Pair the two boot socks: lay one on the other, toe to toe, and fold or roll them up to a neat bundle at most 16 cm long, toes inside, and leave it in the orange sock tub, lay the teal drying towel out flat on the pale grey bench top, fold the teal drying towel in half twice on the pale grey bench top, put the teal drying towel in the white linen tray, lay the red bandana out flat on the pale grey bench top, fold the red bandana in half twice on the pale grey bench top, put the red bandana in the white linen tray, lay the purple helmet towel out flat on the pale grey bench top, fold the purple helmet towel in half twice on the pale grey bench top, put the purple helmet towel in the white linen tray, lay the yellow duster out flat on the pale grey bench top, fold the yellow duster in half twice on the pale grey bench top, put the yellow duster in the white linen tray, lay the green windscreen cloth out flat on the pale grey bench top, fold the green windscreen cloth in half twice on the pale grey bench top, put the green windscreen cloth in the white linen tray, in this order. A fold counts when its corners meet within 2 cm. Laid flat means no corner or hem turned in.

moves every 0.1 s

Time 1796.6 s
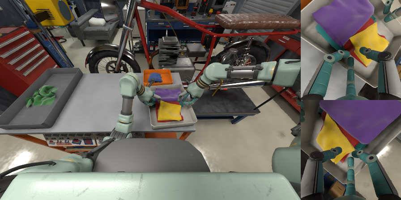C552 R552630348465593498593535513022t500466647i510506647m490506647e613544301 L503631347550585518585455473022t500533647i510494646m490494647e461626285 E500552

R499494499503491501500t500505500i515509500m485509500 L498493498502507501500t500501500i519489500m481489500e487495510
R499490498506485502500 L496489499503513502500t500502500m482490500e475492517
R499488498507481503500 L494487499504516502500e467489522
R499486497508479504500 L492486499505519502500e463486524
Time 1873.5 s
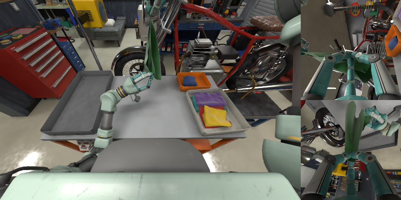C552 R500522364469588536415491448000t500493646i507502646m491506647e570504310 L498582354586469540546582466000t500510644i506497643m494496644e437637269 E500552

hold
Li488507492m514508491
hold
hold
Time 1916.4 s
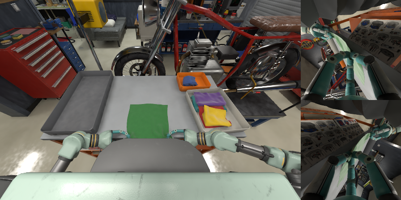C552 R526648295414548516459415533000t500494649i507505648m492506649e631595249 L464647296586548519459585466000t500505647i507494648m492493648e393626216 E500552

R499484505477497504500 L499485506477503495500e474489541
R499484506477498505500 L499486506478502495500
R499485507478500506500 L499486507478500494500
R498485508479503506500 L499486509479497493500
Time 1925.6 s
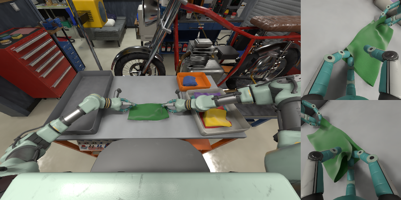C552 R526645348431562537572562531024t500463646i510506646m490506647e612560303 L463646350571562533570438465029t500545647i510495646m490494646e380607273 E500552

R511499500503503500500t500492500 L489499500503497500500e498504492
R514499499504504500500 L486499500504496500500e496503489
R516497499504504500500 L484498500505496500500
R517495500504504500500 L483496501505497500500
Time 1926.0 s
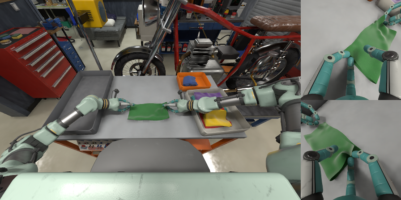C552 R530645348432561541573561531029t500456646i510506646m490506647e614560300 L459646350570561538572439465029t500545647i510495646m490494646e379607270 E500552

R517493501504503499500 L484494501505497501500
R516492501504502499500 L485492501504497501500
R513492500504502499500 L487491500503498501500
R509493499 L490492500502498501500
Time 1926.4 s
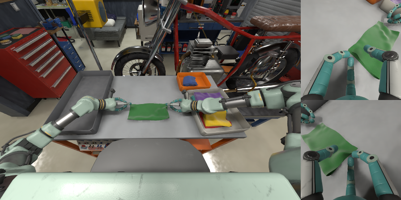C552 R535643349434559546575559531029t500455646i510506646m490506647e618559297 L454644351568560543573442465029t500545647i510495646m490494646e376605267 E500552

R506495499502501499500 L494494500
hold
L499498499501500500500
hold
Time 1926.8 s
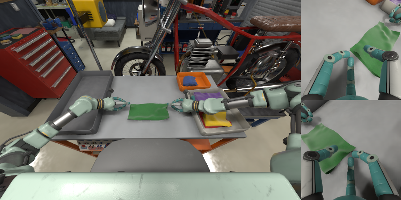C552 R537642349435559548575558531029t500455646i510506646m490506647e619558296 L452643352567559544574443465029t500545647i510495646m490494646e375604266 E500552

hold
hold
hold
R499496499497497499500t500512500i514508500m487507500 L500496498499504502500t500488500i513492501m486493501
R499493500495493498500t500504500i526515500m475515500 L499494498498508504500t500497500i526485500m474486500
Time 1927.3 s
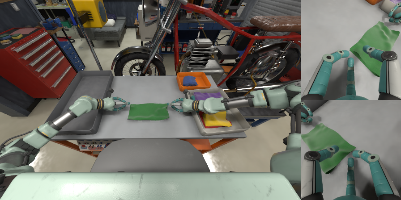C552 R536642349435560547575558531031t500457647i512507646m488507647e619558296 L452643351567559544574443464030t500542647i512493646m488493646e375604266 E500552

R499489502491488497500t500494500i531518500m470517500 L499490497497514507500t500506500i531482500m469483500
R499488502488485496500m478513500 L499488497496518510500m478487500
R499487502486483495500 L500487496495521511500
R498486501486482494500e493504507 L500487496495523512500
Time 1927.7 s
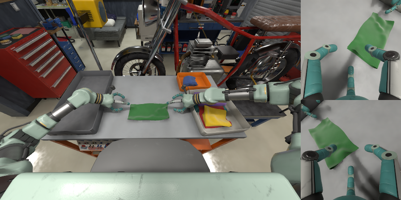C552 R536639350431568527572559536079t500452647i541524647m459524647e619557296 L452639350568569527571449451079t500548647i541476647m459476647e375599273 E500552

R497487501486481494500e489506511 L500488496494523511500
R497488500486481494500e485509514 L500489497495523512500
R497491500489483494500e484508515 L501491497498522511500
R498492499493485494500e485508513 L502492497501522511500
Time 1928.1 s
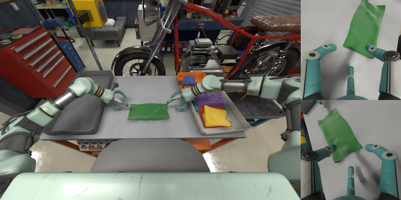C552 R535635350433574503568560542081t500452647i542525646m458524647e615558300 L452636349563578507563455436081t500548647i542476646m458476647e378593283 E500552

R497494498499487494500 L502494496505522510500
R497495496503489494500 L502494496508522509500
R497496496506490494500 L502495496511522508500
R496496496506490494500 L503497496512522508500
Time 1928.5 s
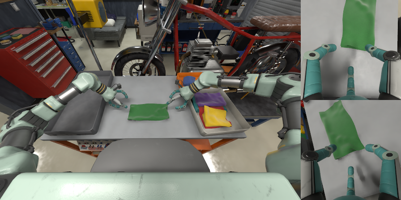C552 R534635349438579497566554552081t500452647i542525646m458524647e612559302 L452636348555583500549467419081t500548647i542476646m458476647e380591289 E500552

R496496496507491494500 L504496496512522508500
R496496496507491494500 L505497497511521508500
R496496496507491494500 L505497497511521508500
R495497495507491494500 L505497497512521508500e510501511
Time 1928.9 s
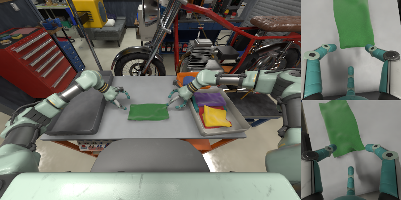C552 R533634348444583496564545562081t500452647i542525646m458524647e611556304 L453635347547588498530482406081t500548647i542476646m458476647e382590292 E500552

R495496496507491494500 L505497497512522508500e510502510
R495497495506491494500 L505497496512522508500e510502510
R495497495506491494500 L505497497512521509500e510501509
R495497495507490494500 L505497496511521508500
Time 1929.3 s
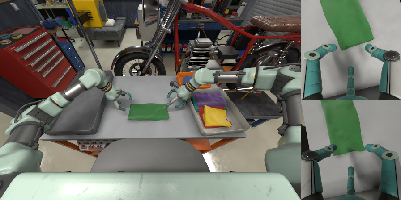C552 R532634347450587497559536572081t500452647i542525646m458524647e609552305 L455635346538592500507497400081t500548647i542476646m458476647e385590294 E500552

R494498495507490494500 L505498496510522508500
R495498496506489494500 L505498496509523507500
R494499496505489494500 L505498496508524507500
R494499496505489494500 L505498497507524506500
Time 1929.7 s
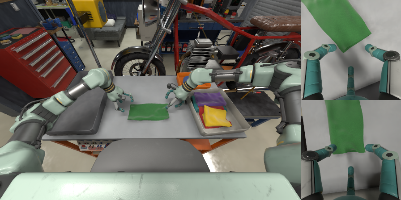C552 R530634346456590497552528581081t500452647i542525646m458524647e606550308 L456635346531595501480507402081t500548647i542476646m458476647e387590297 E500552

R494499496505489493500 L505499497506524506500
R494499496505488493500 L506499496506524506500
R493499497505488493500 L506499496506524506500
R493500496505488493500 L506500496506524506500
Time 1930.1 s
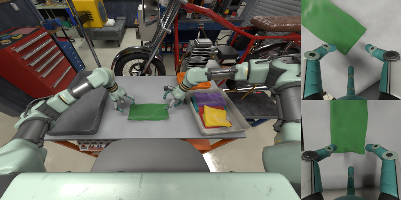C552 R528634345464593497543519588081t500452647i542525646m458524647e602548310 L458635345525597500454511412081t500548647i542476646m458476647e390589299 E500552

R492500496505488493500 L506500496505524506500
R492500496505488493500 L506500496506524506500e513504508
R492500496505488494500 L506500497506525506500e514505508
R493500496505489494500e483493509 L507501497506524506500
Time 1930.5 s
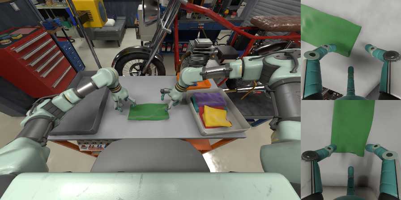C552 R526634344471596498532511594081t500452647i542525646m458524647e598546313 L460635344518598500431513429081t500548647i542476646m458476647e393590302 E500552

R494500496504491495500 L505501497505520505500
R495500497503493496500 L504501497503515504500
L502500498502509502500
hold
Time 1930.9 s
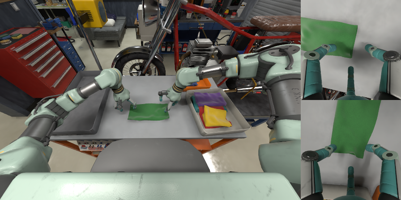C552 R525635344475597499525507597081t500452647i542525646m458524647e594544315 L461636344514599501420512442081t500548647i542476646m458476647e396591303 E500552

hold
hold
R499499498501498499500 L502499498500504501500
R497499498501496498500 L503500498501509501500
R496500497502493497500 L505500498501515502500
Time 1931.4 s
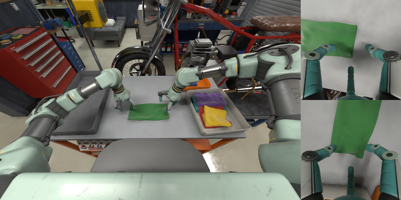C552 R524635343476597499524507597081t500452647i542525646m458524647e593544315 L461636344514599501418512444081t500548647i542476646m458476647e396591303 E500552

R495500498502491496500 L507501498502520503500
R495501497502490496500 L508501497502523503500
R494501497502490496500 L509502497503524503500
R495502497502490496500 L508502497502524503500
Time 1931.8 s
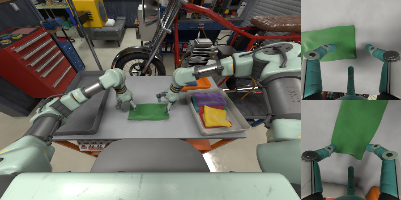C552 R523636343480598499514504599081t500452647i542525646m458524647e590543317 L463637343511599500408511463081t500548647i542476646m458476647e399591305 E500552

R495502497502490496500 L508502497502524503500e513507504
R495502497502490496500 L508501497502524503500e514508504
R495502497502490496500 L508501497503524503500
R495503497502490496500 L507502498502524503500
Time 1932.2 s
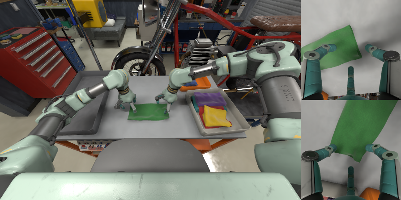C552 R521637342485599499502501600081t500452647i542525646m458524647e586543318 L466638343508600500401508493081t500548647i542476646m458476647e403593306 E500552

R496503498502491496500 L508502498502524503500
R496503498502491496500 L507502498501525503500
R496502497501492497500 L507502498501525502500
R496502497501492497500 L507502498501525502500
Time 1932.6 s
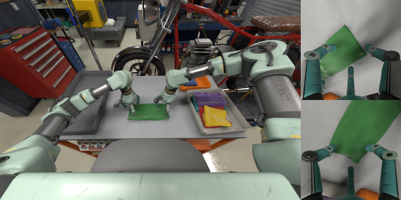C552 R520638342489599500492499600081t500452647i542525646m458524647e582544320 L469639342504600500402504521081t500548647i542476646m458476647e406594307 E500552

R496503497501492497500 L506502498501524501500
R496504498501492497500 L507502498501524501500e512510500
R497504498501492497500 L506503498501524502500e513510500
R497504498501492497500 L507503498501524502500e514510500
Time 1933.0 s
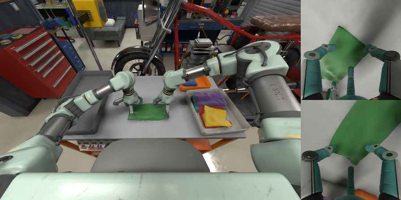C552 R519639342493600500483499598081t500452647i542525646m458524647e580544321 L471640342503600500412503547081t500548647i542476646m458476647e409596307 E500552

R497504498501492497500 L506504499501524502500e513509500
R497505498501492497500 L507504499501524501500e513509500
R497506498501492497500 L507505498500525501500e513510499
R497507498501493497500 L507506498500525501500
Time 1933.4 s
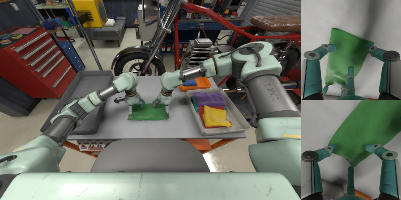C552 R518641342496600500474499596081t500452647i542525646m458524647e577545322 L473642342501600500428501569081t500548647i542476646m458476647e413599307 E500552

R497507498500493498500 L507507498500525501500
R498509498500493498500 L507509498501524500500
R498509498500493498500 L507510499501523500500
R498509498501494498500 L507509498500520500500
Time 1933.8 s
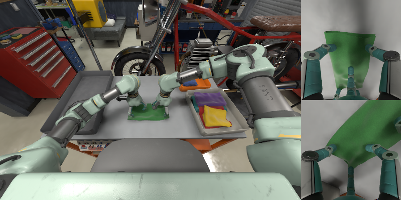C552 R517645341499600500466500594081t500452647i542525646m458524647e574548323 L475645341501600500449501586081t500548647i542476646m458476647e416603306 E500552

R498506498501495499500 L505506499500515500500
R499503498 L502502499500509500500
L501500499
hold
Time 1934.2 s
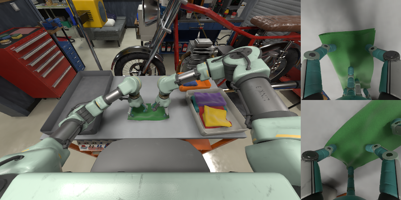C552 R517647341500600501462499592081t500452647i542525646m458524647e573549323 L476647341501600499462501592081t500548647i542476646m458476647e418605305 E500552

hold
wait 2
R500503499 L500502498e505507497
R500506499 L500505498
R500509499 L500509498
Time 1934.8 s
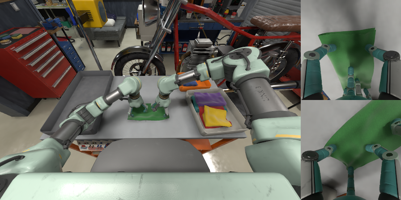C552 R517647341499600501462499592081t500452647i542525646m458524647e573550323 L476648341501600499462501592081t500548647i542476646m458476647e419606304 E500552

R500509498 L500509499
R501506498
R501503499
hold
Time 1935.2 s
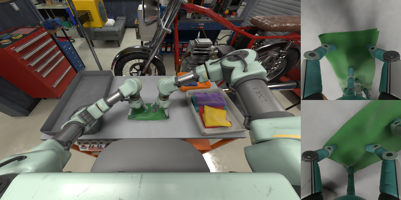C552 R517649341500600501462499592081t500452647i542525646m458524646e573551323 L476650341501600500462501592081t500548647i543475646m458476647e419608303 E500552

Lm499500500
Rm499500500
hold
R500501500499498500500 L500500497500498500500t500501500i499500501
R500501503499494500500 L500500495500495500500m499499500
R499501506499489500500m499501501 L500501491500490500500
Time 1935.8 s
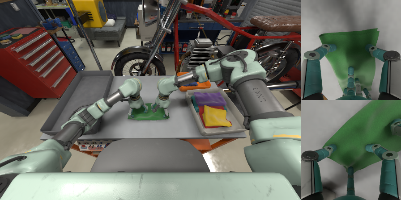C552 R517649342500600501460499592081t500451647i542524646m458523646e572552324 L476650341501600500460501592081t500549647i542476647m458476647e419608303 E500552

R498501509500485500500 L500501488500485500500
R497501511500482500500i500500501m499502501 L501501486500481500500i500499500
R496501513500480500500 L502501484500479500500
R496501513499479500500m500502501 L503501483500479500500i501498500
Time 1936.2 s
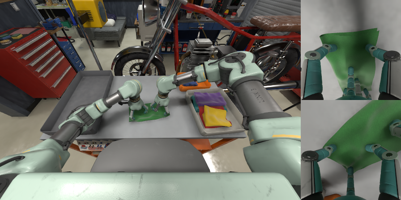C552 R516649346500600501444499583081t500451647i542524647m457524647e572553324 L477650338501600500444501583081t500549647i541477647m458476647e417607303 E500552

R495501513499478500500 L504501483500479500500e497502497
R494501512500478500500m500502500 L505501483500479500500
R493501511500478500500 L505501483500479500500t500499500
R492501509500479500500 L505501483500479500500
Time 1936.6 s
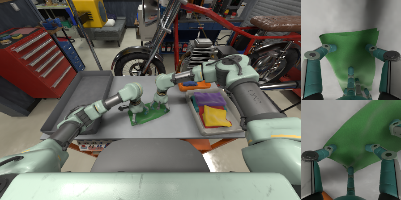C552 R514649350499600501426499567081t500451647i542524647m458524647e570556324 L478650333500600500427500568081t500549647i542476646m458476647e416607303 E500552

R491501509500479500500i500501500m500502500 L506501483500479500500i501498501
R490501508500479500500 L508501483500478500500
R489501508500479500500 L509501483500478500500
R489501506500479499500 L509501483500478500500
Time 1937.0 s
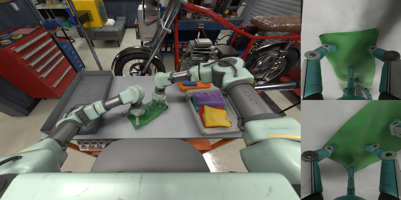C552 R511649353499600501413499549081t500451647i542524647m458525646e567559324 L480650328501600500413500549081t500549647i542476647m457475647e415605304 E500552

R488501505500478499500 L509501483500479500500i502497501e504502500
R488501503500478499500i501502500m500501501 L510501483500479500500i502497500
R487501502500478500500m500500501 L511501483500479500500
R486501500500479500500 L512501483500479500500
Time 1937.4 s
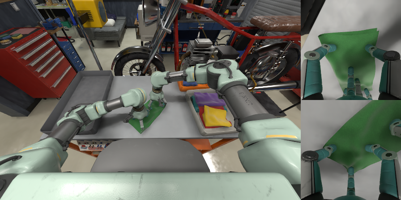C552 R508649355499600501404499526081t500451647i542525647m458525647e564561325 L483650324501600500404501527082t500549647i543475647m457475647e416605305 E500552

R486501498499479500500 L512501483500479500500m501500500
R486501497499479499500m500501500 L512500483500479500500
R485501495499478499500 L512500483500478500500
R485501494500478500500 L512500483500478500500e510500504
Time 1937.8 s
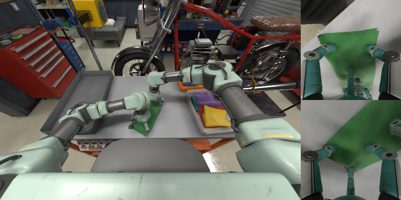C552 R503649355499600500400499503082t500451647i542525647m458524647e560563325 L487650319501600500400501504082t500548647i543475646m458475647e418603307 E500552

R485500493500478500500i501500500 L513500483500478500500e511500504
R484501491500479500500 L515500483500479500500i500500501e513500504
R483501489500479500500 L515500483500479500500t500501500m500501500e514498505
R484501486500480499500i501500500 L514500482500480500500e513498504
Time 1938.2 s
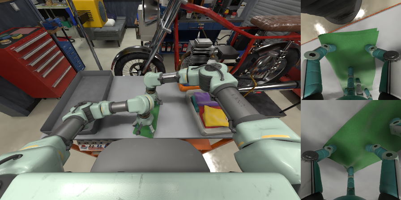C552 R498649353499600500402499480082t500451647i542525647m458524647e557564325 L491650314501600500402501480082t500548647i542475647m458475647e422602308 E500552

R486501482500482499500 L511500478500482500500i501500500e510499503
R490501479500486499500 L507499477500486501500e508499503
R494501479499491500500m501501500 L504499479500491501500
R498501483499495500500 L502499484m500499500
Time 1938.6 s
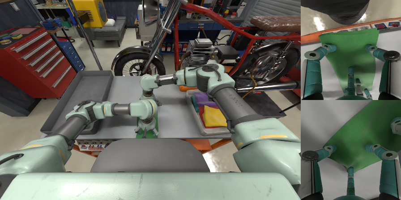C552 R494649348499600500407499464082t500451647i542524646m457525647e555564325 L494650307500600500407500464082t500549647i542475647m457476647e425602309 E500552

hold
L501499495
hold
hold
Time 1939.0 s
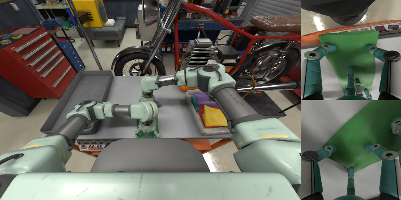C552 R494649346499600500407499462082t500451647i542524646m458525646e556564325 L494650305500600500407500462082t500549647i542475647m458475647e425602310 E500552

Ri501500500
hold
R501500495m501500501 L500499496
R501500493 L501500494
L501500494
Li500501500
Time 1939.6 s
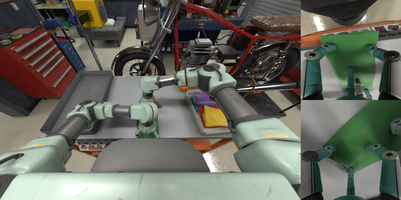C552 R494649345499600500407499462082t500451647i543524646m457525647e556564325 L494650304500600500407500462083t500549647i543475647m457475647e426602310 E500552

Ri499500500m502500500 Lt500499500
R500501498 Lm501501500
L500499499
hold
R501500498 L500498499
R501497498 L500496499
R501495498 L500493499
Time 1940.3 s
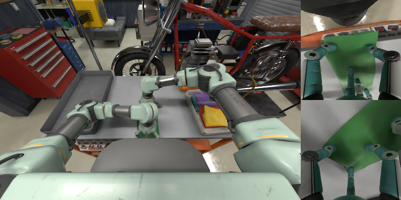C552 R494649345499600500408499462081t500451647i542524646m458524647e556564325 L494650304500600500407500462082t500549647i543476647m458476646e426601310 E500552

R500492498 L500491499
R500491499 L500491498
Rm499500500 L500493498
hold
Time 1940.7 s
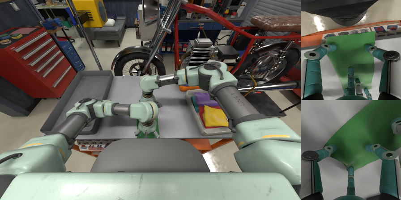C552 R494647344499600499408499462081t500451647i542524646m459525647e556563325 L494647303500600500407500462081t500548647i543476647m458476647e426599311 E500552

hold
hold
R500489499t500496500i503502500m496502500 L500489500t500504500i503498500m497498500
R501480498500500501500 L499481500500499499500
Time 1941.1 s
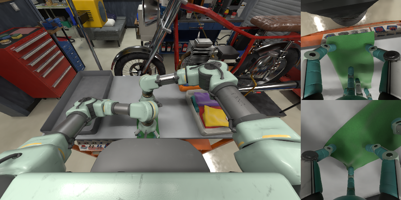C552 R494646344499600499408499462084t500450647i543525646m457525647e556562325 L494646304500600500407500462084t500550647i544475647m457475647e426598312 E500552

R507473494499504505500 L496475500500499493500e485493500
R516473489498509510500 L492477498500499487500i501499500
R527476481497513514500 L485481497499498483500
R535479475496514515500e566494487 L480485496499498482500
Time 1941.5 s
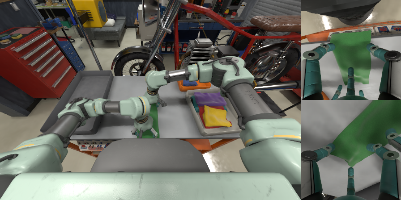C552 R499638341489599498405489471088t500448647i545526646m455526647e567557324 L491639303513599500409512461088t500552647i545474647m455474647e419598310 E500552

R540483470496513515500e571497481 L476488496499498482500
R541486469496512514500 L474491496500498483500
R540489466496511513500 L473493496500498484500
R538492463496512513500 L473494496500498484500
